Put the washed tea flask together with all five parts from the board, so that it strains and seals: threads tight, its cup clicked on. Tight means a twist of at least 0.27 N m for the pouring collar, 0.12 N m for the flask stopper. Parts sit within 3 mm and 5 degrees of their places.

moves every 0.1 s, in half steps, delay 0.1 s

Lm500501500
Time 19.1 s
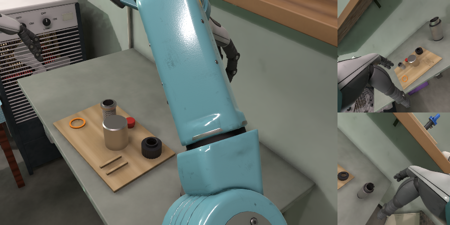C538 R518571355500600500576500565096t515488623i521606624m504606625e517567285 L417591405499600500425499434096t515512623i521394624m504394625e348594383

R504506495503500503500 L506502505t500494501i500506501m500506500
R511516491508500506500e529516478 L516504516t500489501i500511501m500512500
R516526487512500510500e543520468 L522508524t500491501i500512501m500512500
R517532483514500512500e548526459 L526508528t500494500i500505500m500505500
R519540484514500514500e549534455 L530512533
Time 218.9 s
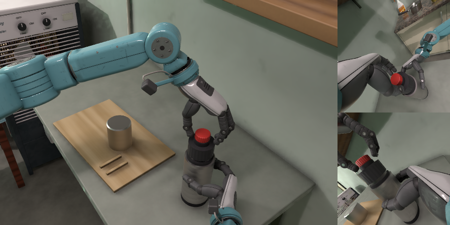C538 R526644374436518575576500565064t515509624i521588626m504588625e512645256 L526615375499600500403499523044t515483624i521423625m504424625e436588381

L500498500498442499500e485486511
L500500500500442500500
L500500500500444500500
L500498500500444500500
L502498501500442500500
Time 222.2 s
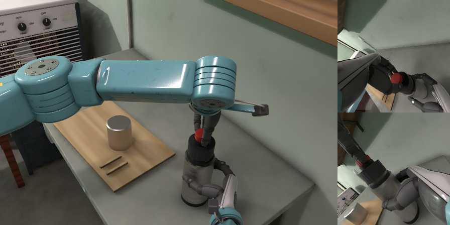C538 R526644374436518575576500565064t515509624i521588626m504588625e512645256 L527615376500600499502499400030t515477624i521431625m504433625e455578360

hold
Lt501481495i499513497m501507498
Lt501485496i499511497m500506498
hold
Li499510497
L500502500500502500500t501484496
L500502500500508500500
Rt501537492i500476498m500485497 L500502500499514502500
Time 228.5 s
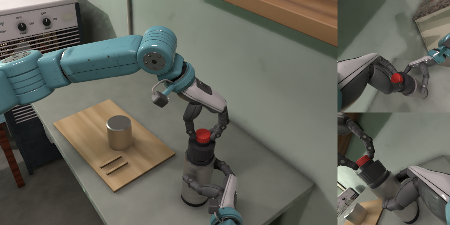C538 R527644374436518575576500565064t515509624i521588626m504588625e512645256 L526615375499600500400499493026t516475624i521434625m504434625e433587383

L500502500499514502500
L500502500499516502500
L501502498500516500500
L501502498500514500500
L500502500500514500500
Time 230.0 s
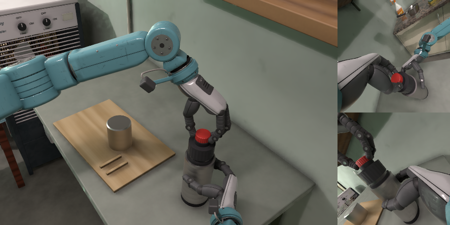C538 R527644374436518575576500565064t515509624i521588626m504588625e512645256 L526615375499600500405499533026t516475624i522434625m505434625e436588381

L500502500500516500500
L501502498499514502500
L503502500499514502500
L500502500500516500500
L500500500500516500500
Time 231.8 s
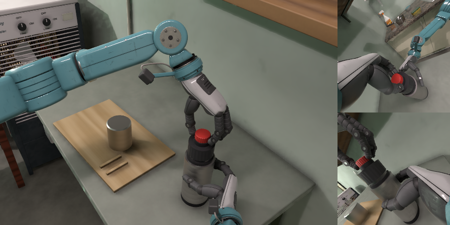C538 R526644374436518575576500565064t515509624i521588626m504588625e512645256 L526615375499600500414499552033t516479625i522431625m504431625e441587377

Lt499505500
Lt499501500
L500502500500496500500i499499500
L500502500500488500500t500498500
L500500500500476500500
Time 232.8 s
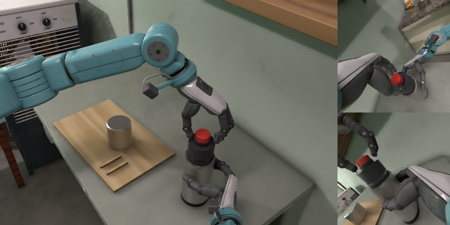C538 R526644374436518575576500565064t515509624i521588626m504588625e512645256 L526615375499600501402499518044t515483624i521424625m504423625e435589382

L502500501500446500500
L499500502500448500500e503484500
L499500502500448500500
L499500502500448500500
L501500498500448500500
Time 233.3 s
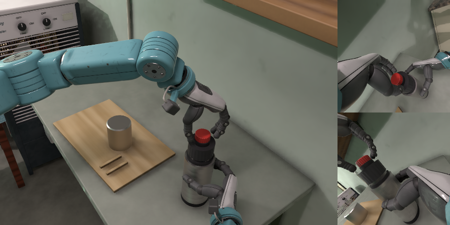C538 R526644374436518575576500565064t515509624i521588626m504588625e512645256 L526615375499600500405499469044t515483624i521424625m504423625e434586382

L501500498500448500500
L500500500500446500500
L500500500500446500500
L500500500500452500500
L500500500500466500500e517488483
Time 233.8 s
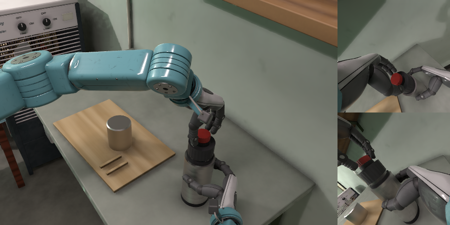C538 R526644374436518575576500565064t515509624i521588626m504588625e512645256 L527615375499600499434499425044t515483624i521424625m504423625e440584377

L499500502500480500500
L500500500
hold
L500500500502500501500
hold
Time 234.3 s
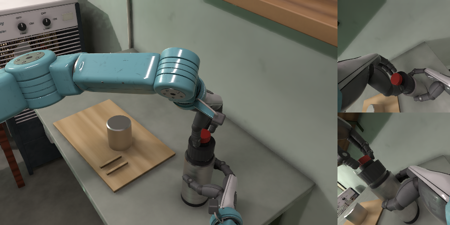C538 R526644374436518575576500565064t515509624i521588626m504588625e512645256 L527615375499600499444499417044t515483624i521424625m504423625e443582375

hold
Lt500496500i500504500m500504500
Lt500495500i500505500m500505500
hold
Lt500496500i500505500m500505500
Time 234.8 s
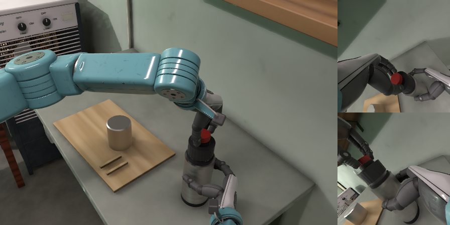C538 R526644374436518575576500565064t515509624i521588626m504588625e512645256 L527615375499600500444499417037t515480624i521427625m504427625e443582375

Lt500497500i500505500m500505500
Lt500497500i500505500m500505500
Lt500496500i500502500m500505500
Lt500501500m500501500
Lt500492498i500506498m500502499
Lt501483496i500512497m500505498
Lt502477494i500515496m500507498
Lm500507498
Lt502477493i499516495m501508497
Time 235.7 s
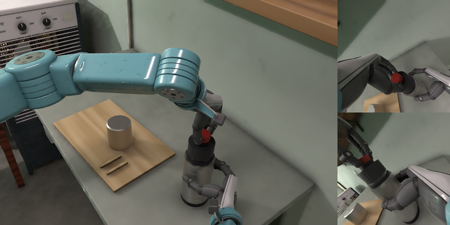C538 R526644374436518575576500565064t515509624i521588626m504588625e512645256 L527615375499600500444499417027t515475624i521433625m504433625e443582375

Lm501509497
Lt502477493
Lt502476493i499517495
hold
L500500500500502500500t502475492
L500502500500506500500
L500502500498510499500
L500502500498512499500
L500504500500512500500
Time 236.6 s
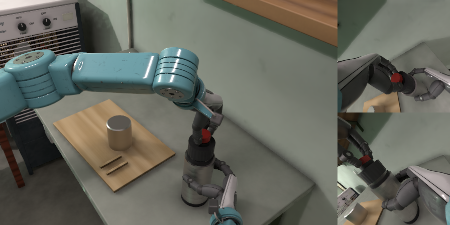C538 R526644374436518575576500565064t515509624i521588626m504588625e512645256 L527615375499600500441499419026t516475624i522434625m504433625e442583375

L500502500500512500500
L500502500499512502500
L500502500499512502500
L501502498500512500500
L501502498500514500500
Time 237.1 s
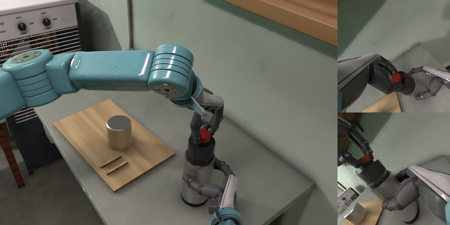C538 R526644374436518575576500565064t515509624i521588626m504588625e512645256 L526615375499600500433499426026t516475624i522433625m504433625e441583377

L500502500500512500500
L500502500500508500500
L500502500500506500500
hold
L500500500500504500500
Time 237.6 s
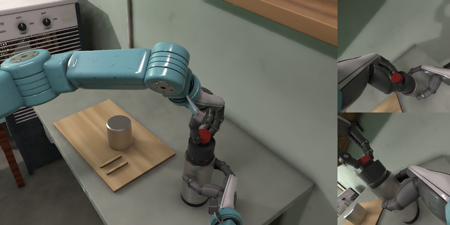C538 R527644374437518575576500564064t515509624i521588626m504588625e512645256 L526615375499600500427499432026t517474624i522433625m504433625e439584378

L500502500500504500500
L501502498500506500500
hold
L500500500500498500500
hold
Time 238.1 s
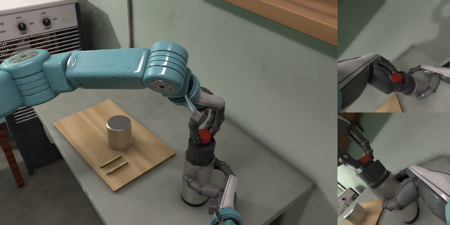C538 R527644374437518575576500564064t515509624i521588626m504588625e512645256 L526615375499600501424500435026t517474624i522433625m504434625e439584379

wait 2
Lt499475492m500509496
hold
L500500500500504500500
L500502500500506500500
L500500500500506500500
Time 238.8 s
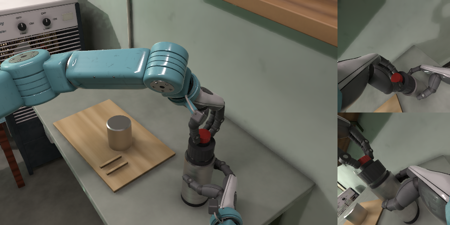C538 R526644374436518575576500565064t515509624i521588626m504588625e512645256 L526615375499600501424500435026t516474624i522433625m504434625e439584379

L500500500500508500500
L500500500500508500500
R500500500 L500502500500506500500
hold
hold
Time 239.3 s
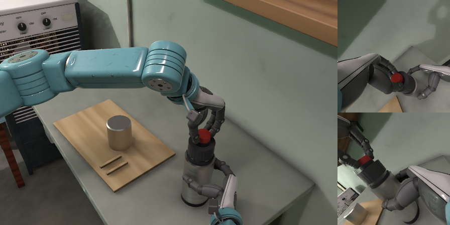C538 R527644374437518575576500564064t515509624i521588626m504588625e512645256 L526615375499600501421500438026t517474624i522433625m503434625e438584379

L500502500500504500500
L500502500500506500500
L500500500500508500500
L500500500500508500500
L500500500500508500500
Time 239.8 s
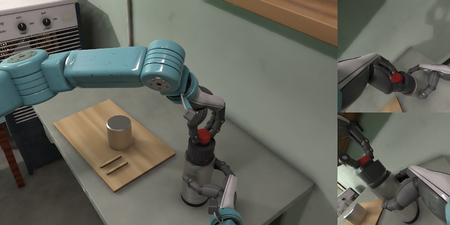C538 R527644374437518575577500564064t515509624i521588626m504588625e512645256 L526615375499600501419500442026t517474624i522433625m503434625e437585380

L500500500500506500500
hold
Lt498475492i498518494
L500500500500502500500
hold
hold
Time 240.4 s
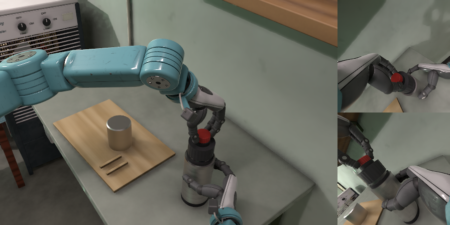C538 R527644374437518575577500564064t515508624i521588626m504588625e512645256 L526615375499600501417500444026t517475624i520433625m503434625e437585380

L500500500498504499500
L500500500498506499500
L500500500500508500500t497475492m502509497
L500500500500508500500
L500500500500506500500
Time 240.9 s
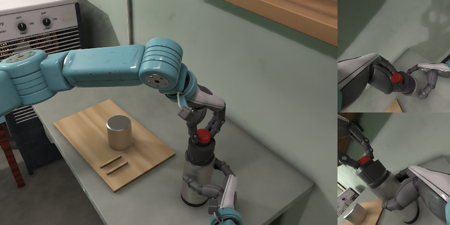C538 R527644374437518575577500564064t515508624i521588626m504588625e512645256 L526615375499600501415500447026t517475624i520433625m503434625e436585381

L500500500500506500500
L500500500500506500500
hold
Lt496475492
hold
hold
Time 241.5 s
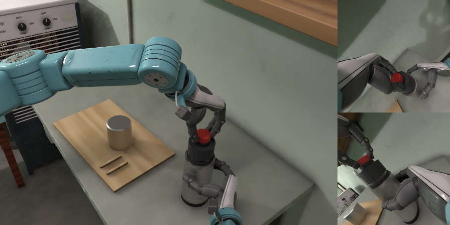C538 R527644374437518575577500564064t515508624i521588626m504588625e512645256 L526615375500600501413500450026t517475624i520433625m504433625e436586381

hold
hold
Lt495475491
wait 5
Lt494476492
hold
hold
hold
hold
Rt501538492i498476497m501486498
Lt496478493i500516495
Lt497490497i500507498m501504498
Lt500501500i500499500m500499500
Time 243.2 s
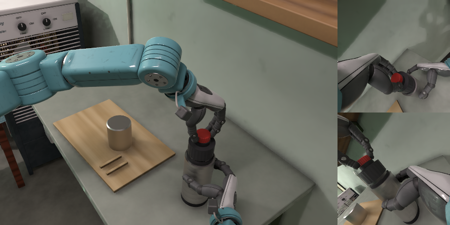C538 R527644374437518576577500564064t515508624i520588625m505588625e512645256 L526615375500600501413500450026t516475624i521433625m504433625e436586381

hold
Lt500502500i500498500m500498500
Lt499502500i500498500m500498500
Lt499504500i500497500m500496500
Lt499504500i500496500m500495500
Lt499502500
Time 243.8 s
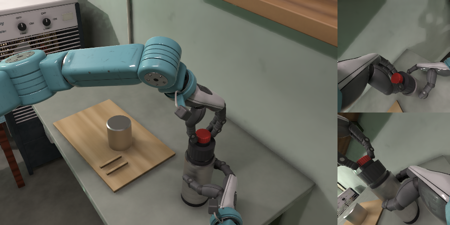C538 R527644374437518575577500564064t515508624i520588625m505588625e512645256 L526615375500600501413500451032t516478624i521430626m504431625e436586381

hold
hold
hold
L502496501t500498500i500502500m500502500
Lt500495500i500506500m500505500
Lt500495500m500505500
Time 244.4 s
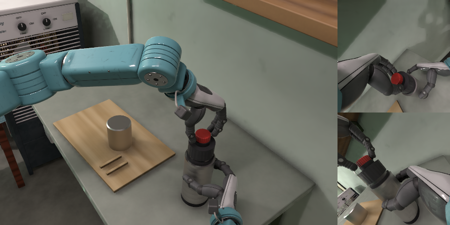C538 R527644374437518575576500564064t515508624i520588625m505588625e512645256 L526615375500600501413500451039t515480624i521427626m504426625e436585381

Lt500496500i500506500m500505500
Lt500501500i500506500m500505500
Li500501500m500505500
L500500500m500506500
Lt500497500i500504499m500501500
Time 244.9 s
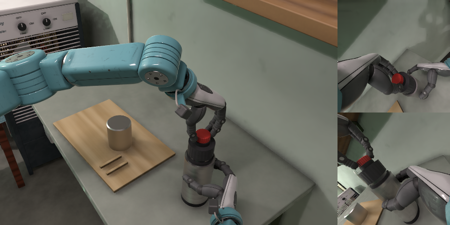C538 R526644374436518575576500565064t515508624i520588625m505588625e512645256 L526614375500600501413500451030t515479624i521433626m504434626e436585381

Lt501487497i500511497m500503498
Lt501479495i500515496m500505497
hold
Li499514496m501506498
Li499515496
Lt502481495m501507498
Lt502480495
Lt502479494i499515495
L500500500500502500500t502478494i499516495m500507497
L500500500500504500500
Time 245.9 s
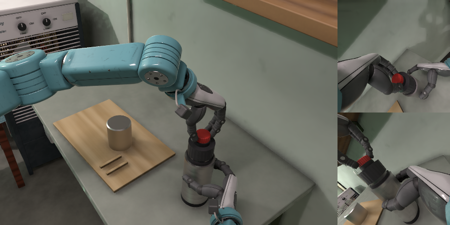C538 R526644374436518575576500565064t515508624i520588625m505588625e512645256 L526614375500600501413500451026t515476624i521435626m504435625e436585381

L498500499500506500500t502477494
L498500499499508502500i499517494
Lt502475493i499518494m501508497
Ri500477498m500486498 L500500500500502500500t502474492i499519493
Lt501474492
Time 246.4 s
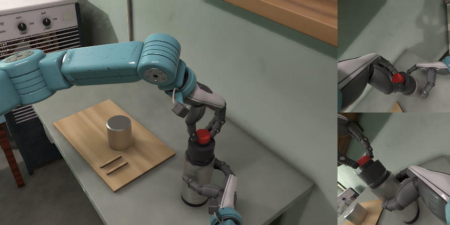C538 R526644374436518575576500565064t515508624i520588625m505588625e512645256 L526614375499600500411500455026t516476624i521435626m504436625e435586381

Lm500508497
hold
L500500500500504500500
L500500500500506500500
L500500500500506500500
L500500500500508500500
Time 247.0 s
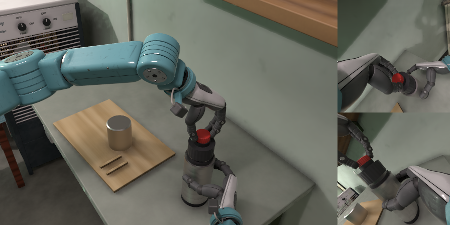C538 R526644374436518575576500565064t515508624i521588625m504588625e512645256 L526614375500600501410500457025t517476624i521435626m504436625e435586382

hold
hold
L501500498500504500500
L501500498500508500500
L498500499500508500500
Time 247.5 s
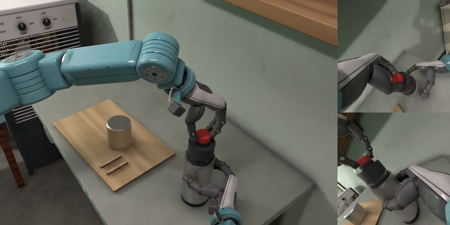C538 R527644374437518575576500564064t515508624i521588625m504588625e512645256 L526614375500600501408500460025t517476624i521435626m504436625e435586382

L498500499500508500500t498474492
hold
hold
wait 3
L500500500t496475492m501507497
hold
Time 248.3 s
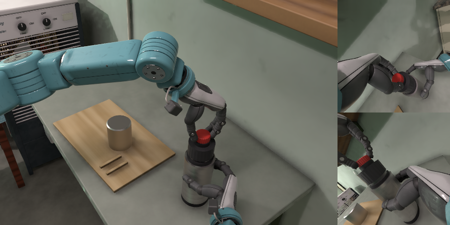C538 R527644374437518575577500564064t515508624i521588625m504588625e512645256 L526614375500600501407500464025t518476624i521434626m504436625e434586382

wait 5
Lt496478494i499517495m501506498
Lt498491498i500507498m500503499
Lt500501500i500499500m500499500
Lt500501500i500499500
Lt500502500i500499500m500498500
Lt499502500i500499500m500498500
Lt499504500i500496500m500495500
Lt499507500i500489499m500489499
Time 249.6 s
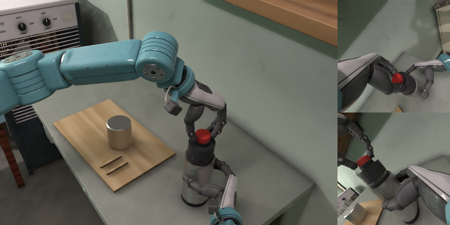C538 R527644374436518575576500565064t515508624i521588625m504588625e512645256 L526614375500600501406500465031t517479624i521431626m504433626e434586382

Lt499505500i500491499
Lt499502500i500495499m500494500
Lt499500500
Li500501500
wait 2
L499478502499500502500t499504500i500496500m500496500
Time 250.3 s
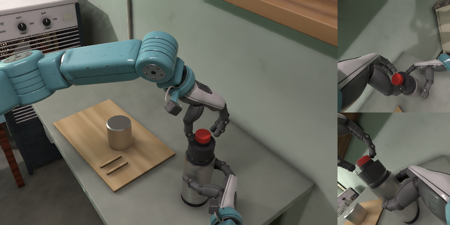C538 R527644374436518575576500565064t515509624i521588625m504588625e512645256 L526614375500600501406500465045t516483625i521423625m504423625e434586382

L497456503t499510500i500490500m500490500
L496454505499498502500t499515500i500485500m500485500
L492468506t500518500i500482500m500483500
L485484511
L479496519500498500500
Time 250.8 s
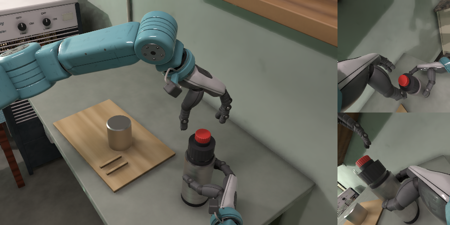C538 R527644374436518575576500565064t515509624i521588626m504588625e512645256 L525606376499600500407499464073t515497625i521409626m504409626e435582381

L469504531e469500521
Rt503537492 L457508539500498500500
L444510547500496500500
L434512554
L428514560499496502500
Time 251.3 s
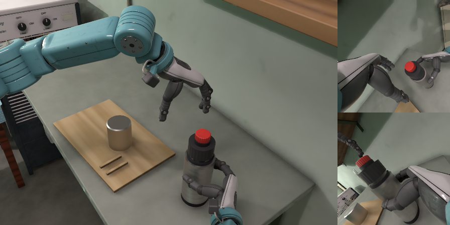C538 R527644374436518575576500565064t515509624i521588626m504588625e512645256 L514607386499600500408499462087t515505625i521402625m504403625e425583388

L425516565
L423516566500496500500e420514524
L423516566e421510520
L426520563e423510514
L432524555499498502500
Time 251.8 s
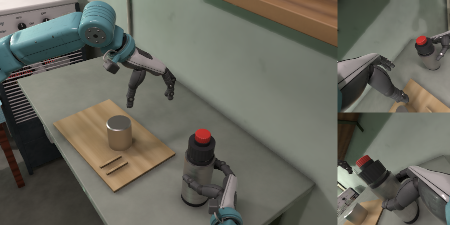C538 R527644374436518575576500565064t515509624i521588626m504588625e512645256 L494611403499600500409499459087t515505625i521402625m504403625e405588395

L443524546499496502500
L451530537
L457538532500498500500
L463548529
L470556527
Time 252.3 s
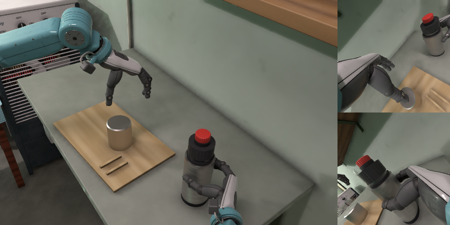C538 R527644374436518575576500565064t515509624i521588626m504588625e512644256 L480620414499600499410499457087t515505625i521402625m504403625e389591396

L475558523500498500500
L478558520
L480556517
L483550514
L485542511
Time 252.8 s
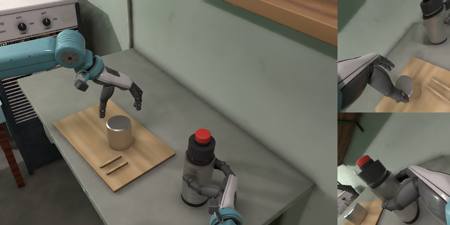C538 R527644374436518575576500565064t515509624i521588626m504588625e512644256 L473635420499600499410499457087t515505625i521402625m504403625e382597395

L492526506
hold
L500500500
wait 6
L500506500t500498500i500502500m500502500
L500514500m500501500
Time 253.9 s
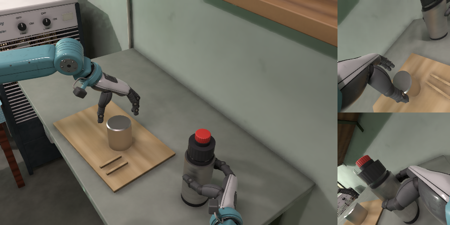C538 R527644374436518575576500565064t515509624i521588626m504588625e512644256 L472639421499600499410499457087t515505625i521402625m504403625e380599394

L500520500t500489501i500508501m500504500
L500520500t500499500i500501500m501500500
L500522500502498501500t500491501i500506501m500504500
L500522500t500503499i500498499m501500500
L500522500500500500500
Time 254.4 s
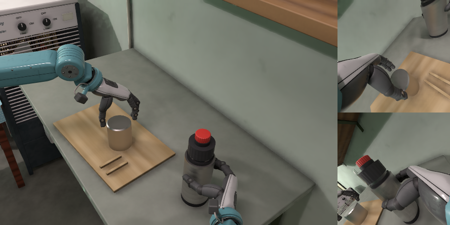C538 R527644374436518575576500565064t515509624i521588626m504588625e512644256 L472644421499600500410499456078t515499625i521407626m504405625e380600394

L500520500m500499500e497498500
L500518500
L502514501
L502510501
L501504498
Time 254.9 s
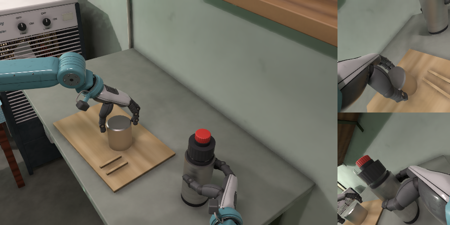C538 R527644374436518575576500565064t515509624i521588626m504588625e512645256 L472649421499600500410499456080t515501624i521405625m504405625e380601394

hold
hold
Lt500498500i500502500m500502500
L503502497t500494501i500505501
Lt500497500i500504500
Lt500495500i500506500m500505500
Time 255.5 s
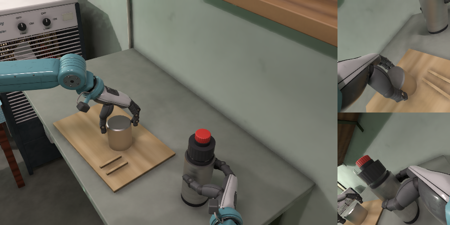C538 R527644374436518575576500565064t515509624i521588626m504588625e512645256 L472650421499600500410499456077t515499624i521407625m504407625e380601394

hold
Lt500496500i500506500m500505500
Lt500499500i500506500m500505500
Lt500501500i500501500m500505500
Lm500501500
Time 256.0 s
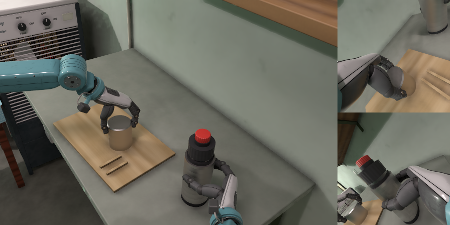C538 R527644374436518575576500565064t515509624i521588626m504588625e512645256 L472650420499600500410499456067t515496624i521414625m504412625e380601394

Lt500485500i500508500m500502499
Lt501472498i499517499m500506499
Lt502463494i499523497m500511498
Lt502466495
Lt503466494i499524497m500513498
hold
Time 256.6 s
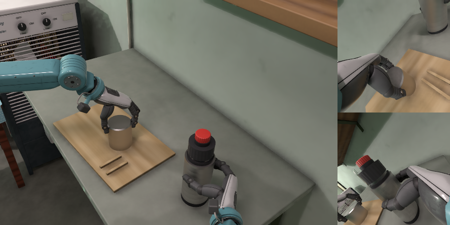C538 R527644374436518575576500565064t515509624i521588626m504588625e512645256 L472650420499600500410499456064t515493624i521415625m504413625e380601394

hold
L500488500
L500474500
L501466498
L503464497
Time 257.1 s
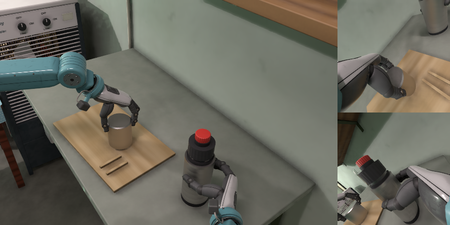C538 R527644374436518575576500565064t515509624i521588626m504588625e512645256 L472647420499600500410499456063t515493624i521415625m504414625e380601394

L504464495
L504464495
L504462495
L505458494
L505456494501500498500
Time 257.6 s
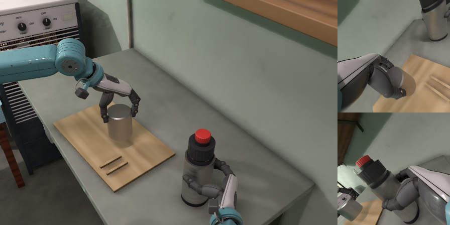C538 R527644374436518575576500565064t515509624i521588626m504588625e512645256 L473638419499600500410499456063t515493624i521415625m504414625e381598395

L508458494
L511456493
L516456490
L517452486
L520452483
